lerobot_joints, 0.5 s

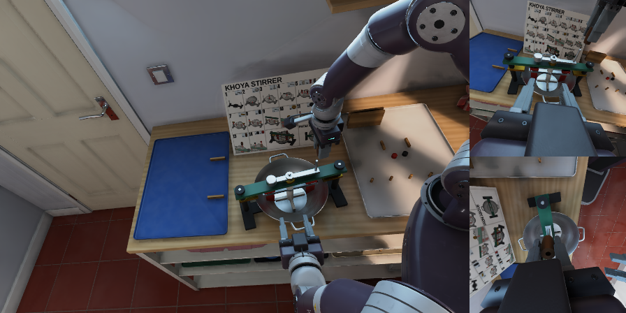R joints 30 7 36 107 -1 29 125, 335 -347 275, -1 0 -100, -44 90 0, 27. L joints -26 12 83 71 -50 -58 11, 382 -131 228, 29 -87 -40, -95 -32 0, 51. Torso joints 906. Base. Camera 339 147 937, 29 -52 -80, -95 -26 -18
{"right_j1.pos": 29.6, "right_j2.pos": 7.2, "right_j3.pos": 36.1, "right_j4.pos": 107.4, "right_j5.pos": -0.7, "right_j6.pos": 29.5, "right_j7.pos": 124.8, "right_grip.pos": 29, "left_j1.pos": -26.2, "left_j2.pos": 12.3, "left_j3.pos": 83.5, "left_j4.pos": 71.0, "left_j5.pos": -50.4, "left_j6.pos": -57.6, "left_j7.pos": 11.0, "left_grip.pos": 54, "t1.pos": 905.7, "forward.pos": 0.0, "left.pos": 0.0, "turn_left.pos": 0.0}

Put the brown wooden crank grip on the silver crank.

{"right_j1.pos": 28.1, "right_j2.pos": 9.7, "right_j3.pos": 37.0, "right_j4.pos": 105.8, "right_j5.pos": -0.3, "right_j6.pos": 27.6, "right_j7.pos": 125.8, "right_grip.pos": 0, "left_j1.pos": -26.1, "left_j2.pos": 12.3, "left_j3.pos": 83.5, "left_j4.pos": 71.0, "left_j5.pos": -50.5, "left_j6.pos": -57.7, "left_j7.pos": 11.0, "left_grip.pos": 54, "t1.pos": 905.7, "forward.pos": 0.1, "left.pos": 0.0, "turn_left.pos": 0.0}
